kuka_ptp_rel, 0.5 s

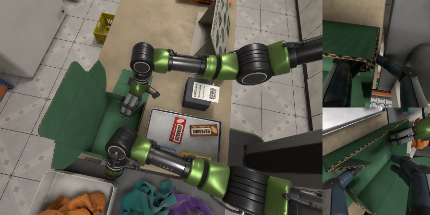R joints -11 44 50 9 -90 -67, 728 17 79, 17 75 -64, 14 63 76, 59, tips 0 -38 145, 12 37 146, -12 37 146. L joints -6 39 53 -37 -85 -77, 739 211 19, 24 -7 -97, -1 100 -8, 2, tips 0 6 139, 12 -14 144, -12 -14 145. Torso joints 588. Base. Camera 590 201 727, 3 -34 -94, -97 -24 5

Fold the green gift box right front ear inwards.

R: PTP_REL {A1 0.58, A2 0.70, A3 -1.33, A4 0.04, A5 0.53, A6 -0.68}
R: GRIP(58.7)
L: GRIP(0.5)
